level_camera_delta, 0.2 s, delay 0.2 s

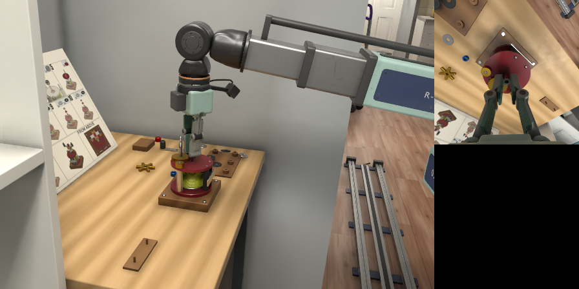R -38 349 868, 0 100 0, 52 0 -85, 12. Base. Camera 466, 2 36 93, 100 -4 0

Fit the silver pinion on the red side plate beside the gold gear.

R499508500500500500497 B500500500
